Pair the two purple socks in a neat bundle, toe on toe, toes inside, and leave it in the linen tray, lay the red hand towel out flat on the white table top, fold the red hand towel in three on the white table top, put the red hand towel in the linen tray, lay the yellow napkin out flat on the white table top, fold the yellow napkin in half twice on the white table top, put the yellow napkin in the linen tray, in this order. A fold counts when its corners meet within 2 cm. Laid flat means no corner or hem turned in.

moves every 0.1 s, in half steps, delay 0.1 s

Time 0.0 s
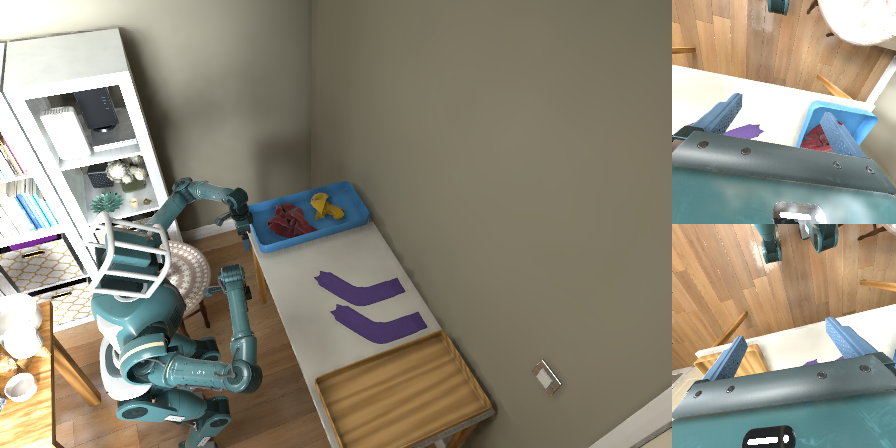C547 R432841463500600501463500593110e449805391 L424847550500600499463501593110e366819588

hold
B503500500
B512500500
B523500500
B535500500
B545500500
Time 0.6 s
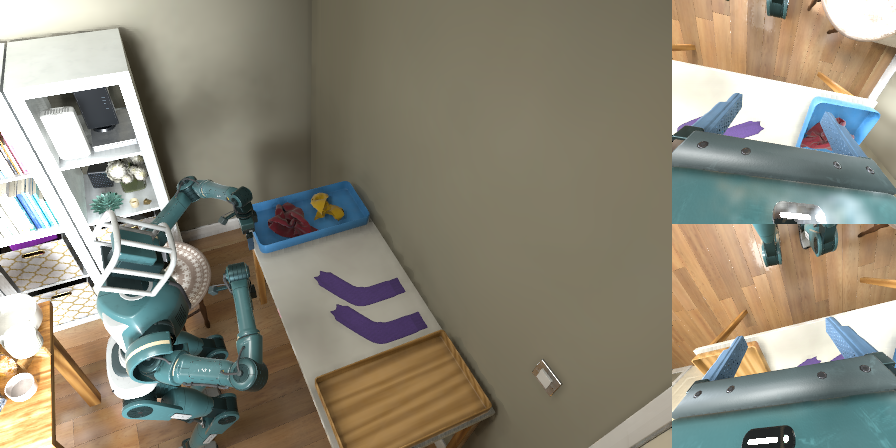C547 R438841465500600501463499593110e453805393 L430847552501600499463501593110e370819590

B554500500
B561500500
B565500500
B567500500
B566500500
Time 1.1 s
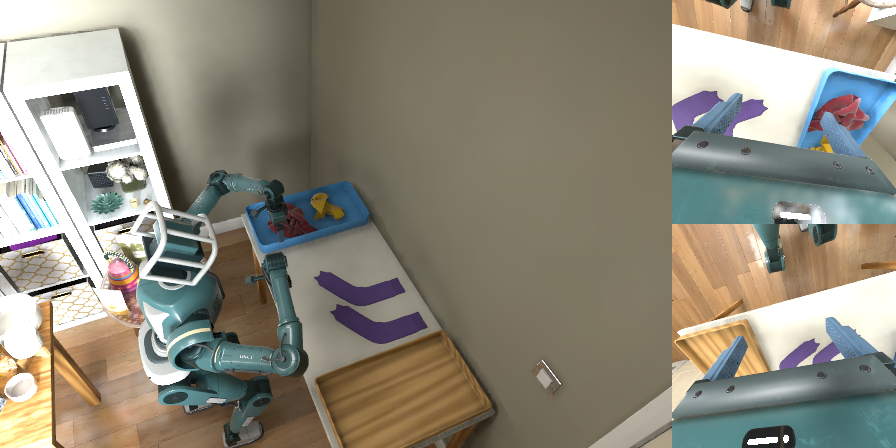C547 R467841476500600501463499593110e480805403 L459847564500600499463501593110e397819600

B564500500
B560500500
B554500500
B546500500
B537500500
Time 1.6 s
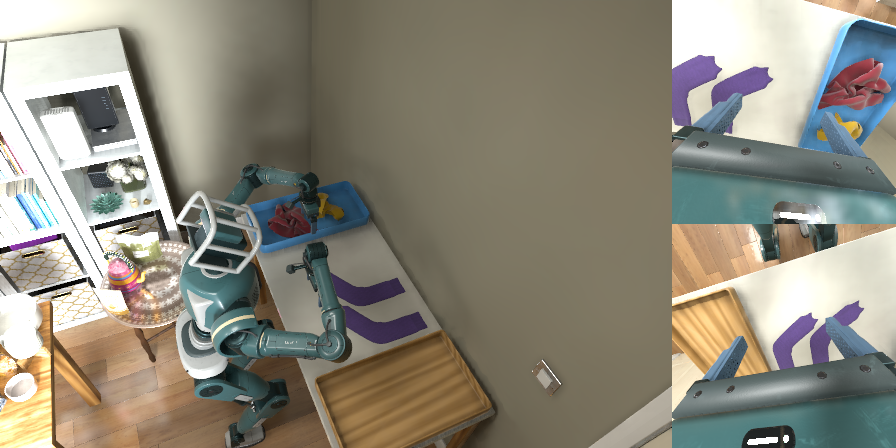C547 R497841488500600500463499593110e511805415 L489847575500600499463501593110e428819612

B526500500
B513500500
hold
hold
hold
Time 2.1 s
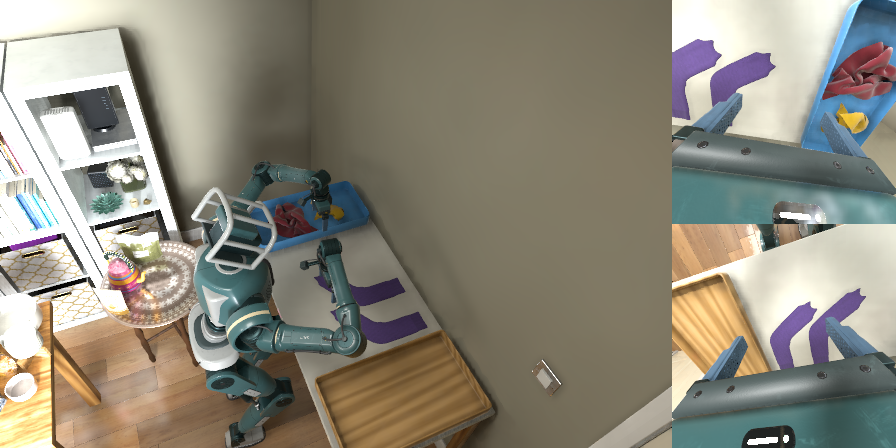C547 R505841491500600500463499593110e522805420 L497847578500600499463501593110e439819616

hold
hold
hold
R505504504 L501502498500502500500
R511510509501500498495 L503508497500504500495e497494500
R517516517501498496500 L504516493501508498500
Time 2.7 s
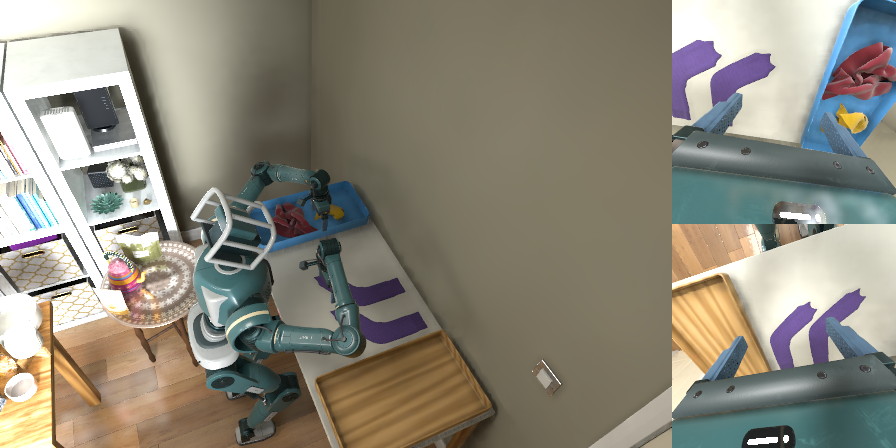C547 R505841492500600501463499593110e522806420 L497847578500600499463501593110e439819616

R525522523502498494494 L506520490500512497491e497494500
R531528531502498494500 L510526485500516497500e501492498
R537536537504498493494 L511532483500520497493e501490498
R545542543503498490500 L512540479501522496500
R551548548505498488492 L514544480501524496493
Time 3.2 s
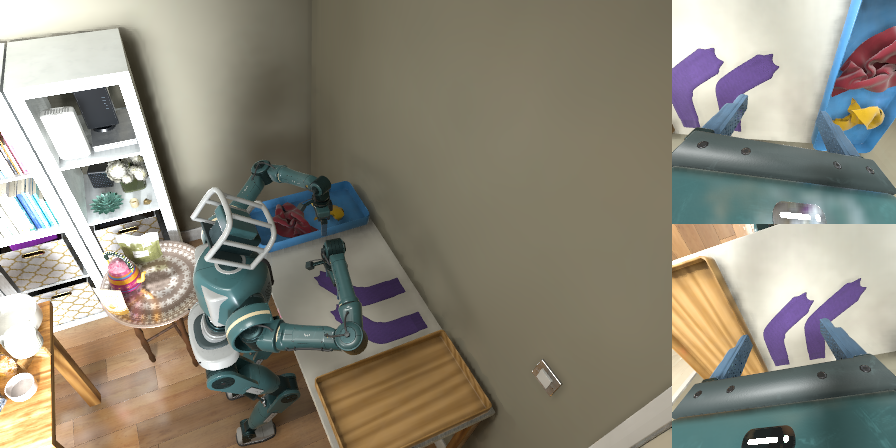C547 R512848498505600503462499592094e524808424 L499853575502600499475502597093e438818616

R554552554505496488500 L515550479501526496500
R560554556506496490492 L517550477501528496492
R563558559506496487500 L516554475501530496500
R563562559506496487493 L518558473498530496492
R565564560506496487500 L516560475498530496500
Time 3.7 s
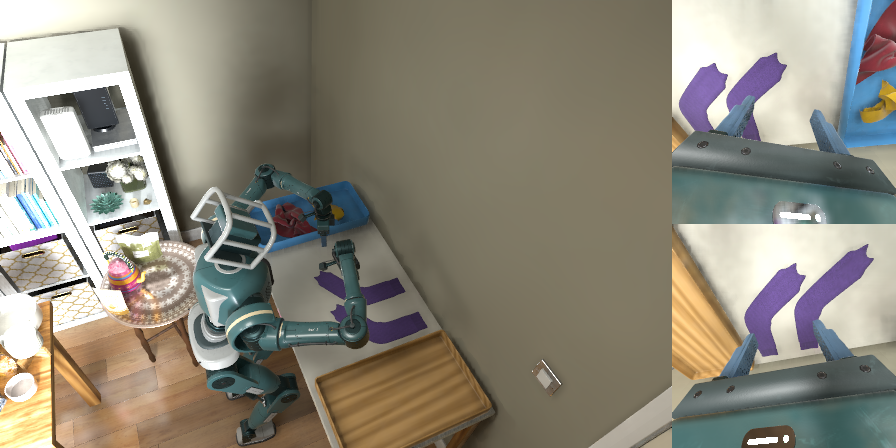C547 R527862512515599507459500591077e527815434 L503866569506600499500501600078e442823615

R566566561508498488492 L516560475500530494493
R567568560508498488500 L518560476500530494500
R566568558506496487494 L517560477498528496493e514520493
R564566557506496487500 L517558477498526496500
R562566557508496488495 L514556478500524494495
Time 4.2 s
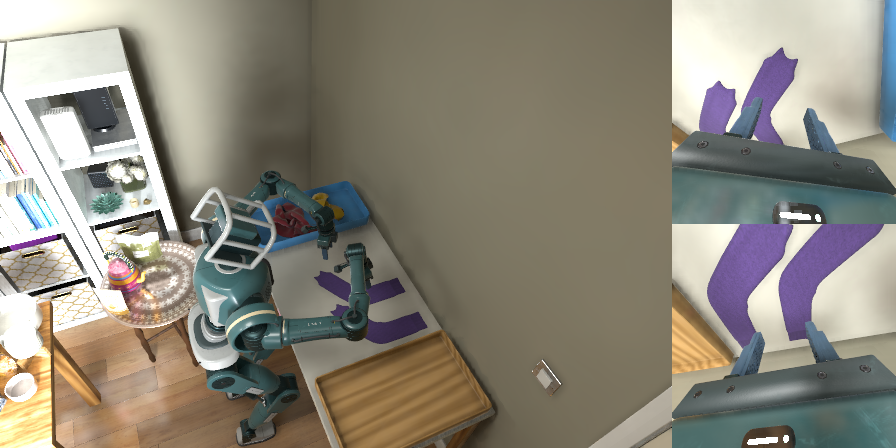C547 R545879528525596512456500590056e528825446 L508883562509600496527502596056e446830613

R558562552506498490500 L512558479498524496500
R555560546505498491496 L513558482498522496496
R550556540505498491500 L512556486500516497500
R544554535504498493500 L508552488498514499500
R538550527504498495500 L505548491498510499500
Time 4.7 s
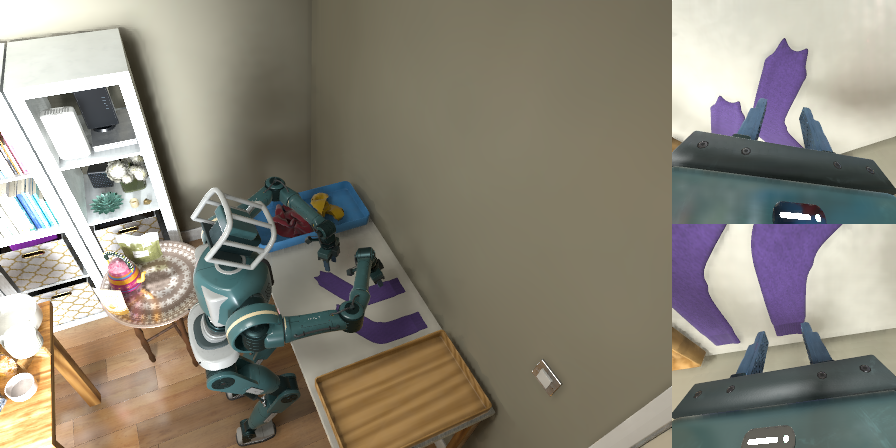C547 R559896541532593516454500589047e525835459 L511898557511599493546501589047e449837611

R531546519 L502544494498506499500
R525542513 L501540496
R519540511501500498503 L501540498501500498503
R518542507 L500542500
R518542507501500498496 L500542500500500500500
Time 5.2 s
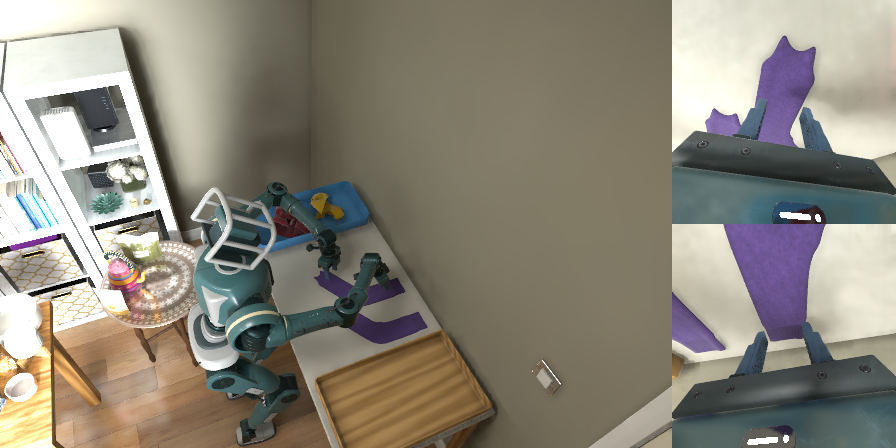C547 R567908546534592518453500588050e522842467 L512909555511599492550501586048e450842610

R516540506 L500538500500500500496
R515534504 L500534500
R510524503 L499526502
R506516502 L499516502
R502508501 L500508500
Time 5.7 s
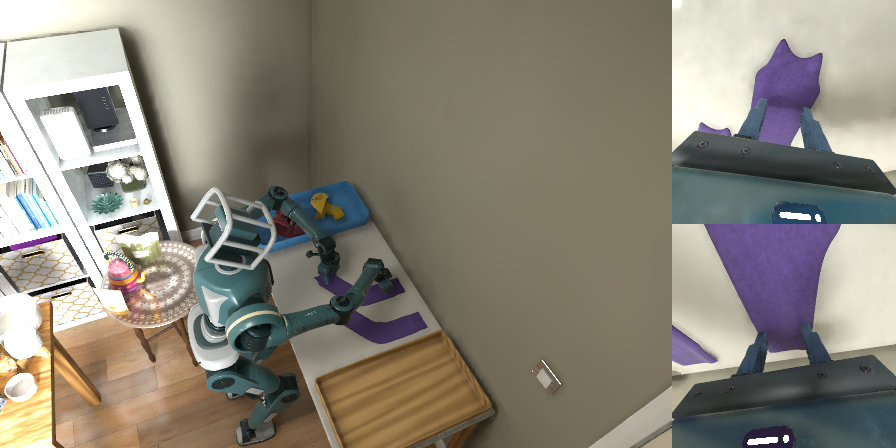C547 R571918547535592519453500588046e518848473 L512919556511599492550501586046e451847609

hold
R500500500
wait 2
R500502500 L500502500
R500506500 L500504500
R500508500 L500508500
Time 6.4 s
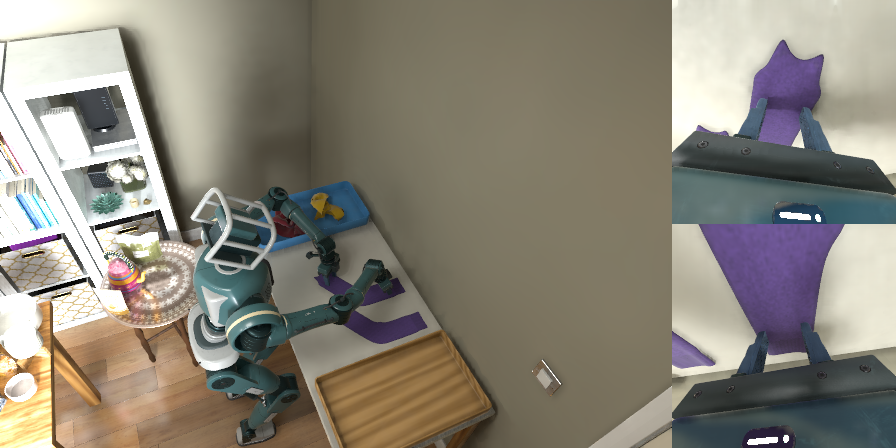C547 R571919547535592519453500588046e517849474 L512920556511599492550501587046e451847608

R500510500 L500508500
R500510500 L501508498
R500510500 L501510498
R500508500 L500508500
R500508500 L500506500
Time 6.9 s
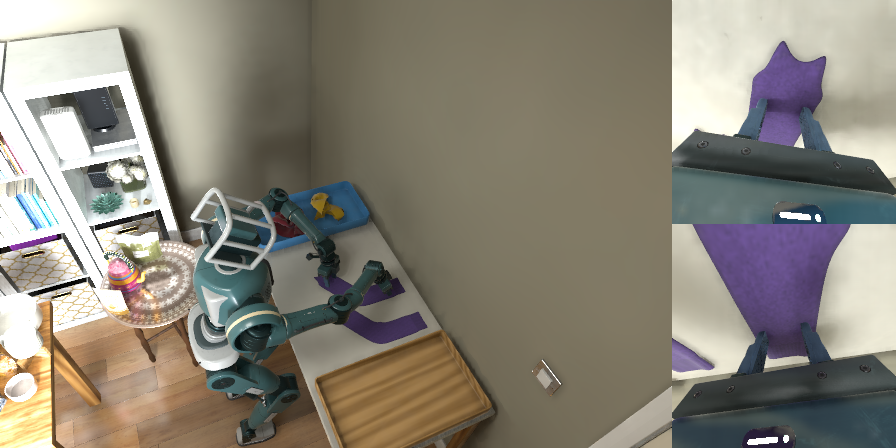C547 R572921547535592519453500588046e516850475 L512922555511599492550501586046e451848608

R500510500
L500506500
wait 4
R500510500499500502497 L500506500499500502497
hold
L500506500500500500500
hold
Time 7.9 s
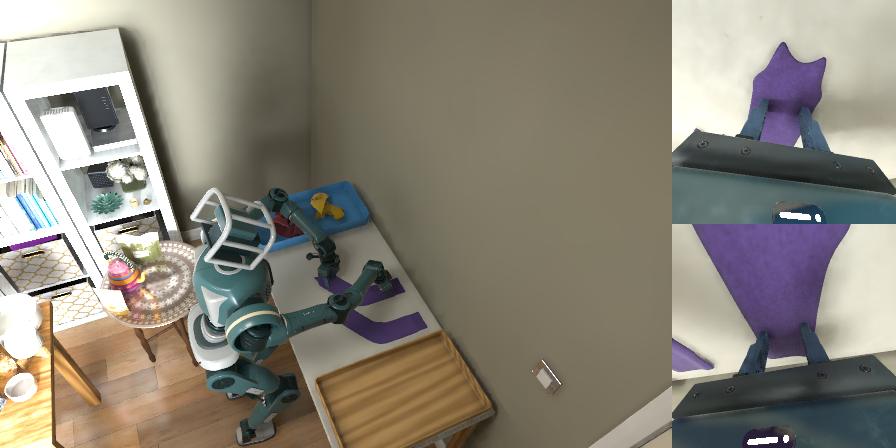C547 R572921547535592519453500588043e516850475 L512922555511599492550502586043e451849608

hold
R498510499500500500496 L500506500500500500496
hold
R500510497499500502497
hold
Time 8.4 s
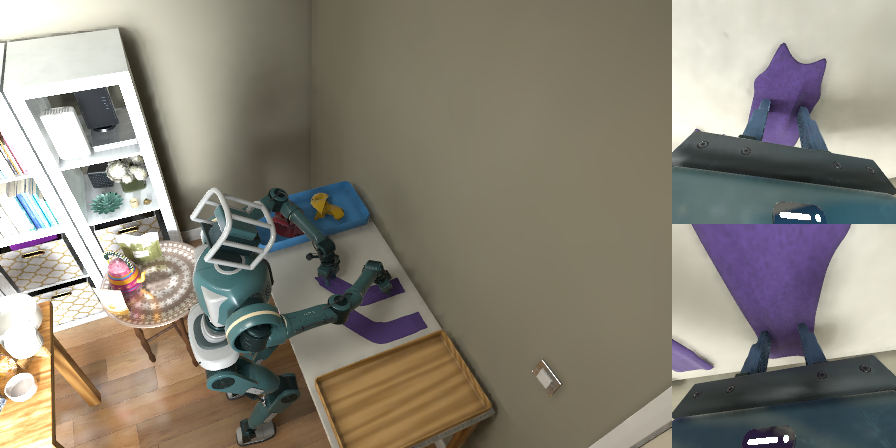C547 R571921548535592519453500588039e516850475 L512922555511599492550501586039e451849608

hold
hold
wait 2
R500510497499502502495 L500506500500500500492
hold
hold
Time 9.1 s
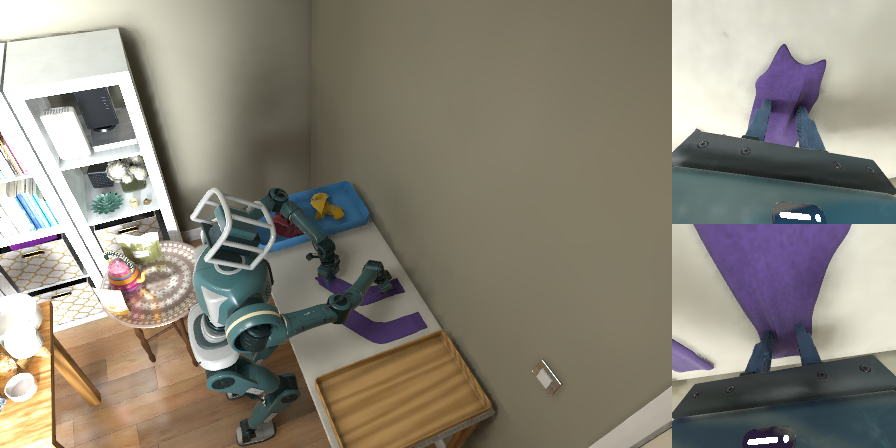C547 R571921547535592519453500588032e516850475 L512922555511599492550501586031e451849608

L500506503
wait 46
R500508497500500500490 L500506503500500500492
hold
hold
hold
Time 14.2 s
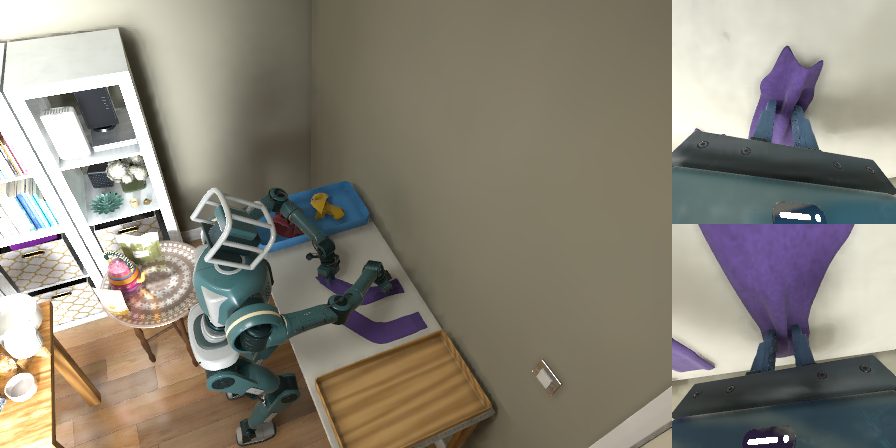C547 R572921547535592519453500588022e516850475 L512922555512599492550501586023e451849608

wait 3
R500508500499500502504
hold
hold
R498508499499500502497
hold
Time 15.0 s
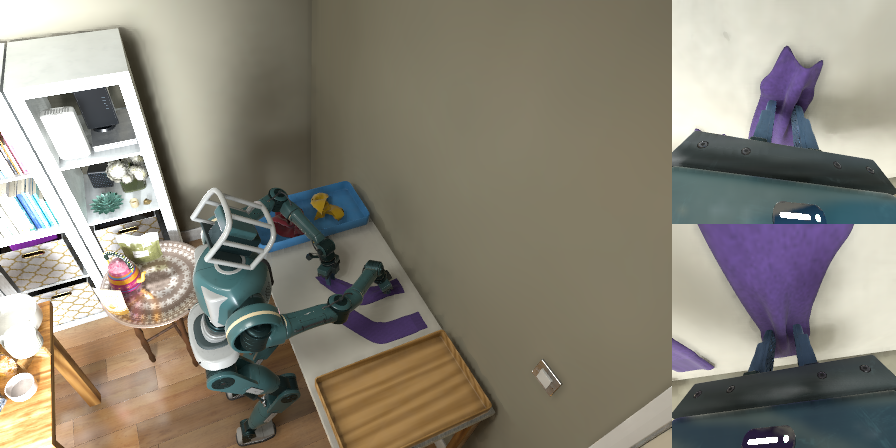C547 R572921547535592518453500588026e516850475 L512922555512599492550501586023e451849608

hold
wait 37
R501508498500500500491 L500506500502500501490
hold
hold
hold
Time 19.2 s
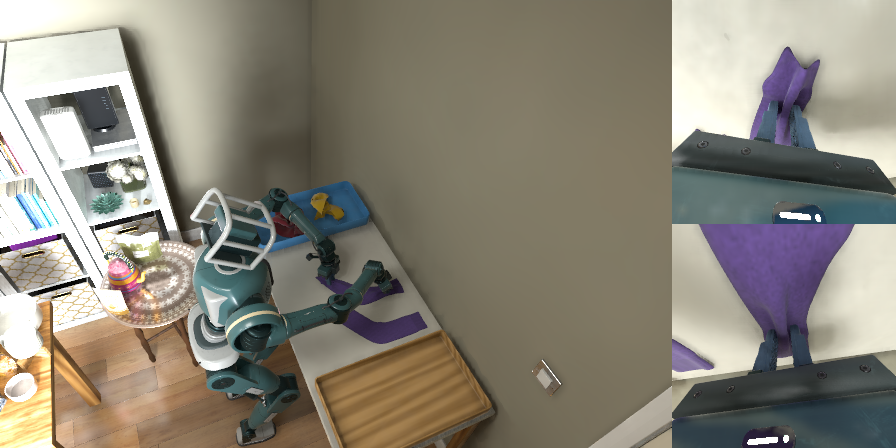C547 R572921547535592519453500588014e516850475 L512922555511599492550501586014e451849608

R500508497499500502494 L500506503499500502495
hold
hold
R498508499499500502495 L499506502500500500493
hold
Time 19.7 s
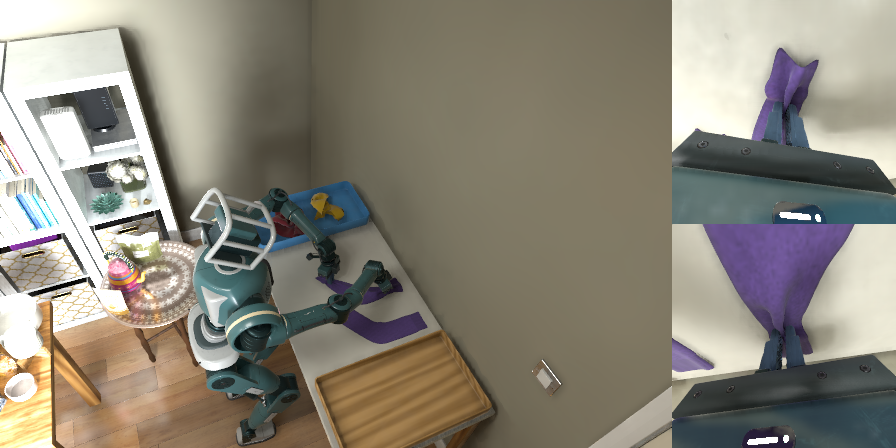C547 R572921547535592519453500588007e516850475 L512922555511599492550502586007e451849608

hold
hold
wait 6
R500498497 L500496500
R501488496 L500486497
R501476496 L501476496
